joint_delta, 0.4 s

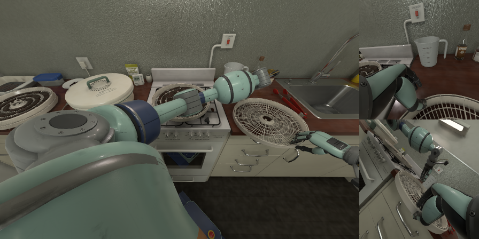R joints 100 29 -138 76 -142 -26 -134, 661 -95 924, 31 33 -89, 24 88 41, 5, tips 17 37 124, 22 59 126, 5 55 125, -12 55 122. L joints 67 14 -51 58 12 -89 108, 774 222 970, 39 -13 -91, -30 -95 1, 33, tips 15 -23 124, 21 -71 126, 4 -71 125, -13 -72 122. Torso joints 430. Camera 106 58 1376, 48 50 -72, 71 -70 -1

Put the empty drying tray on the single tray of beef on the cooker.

R512483480481492484525503t500499500i500502499m500501500r500501500 L493483533450523527520501t500500501i500500500m500500500r500500500
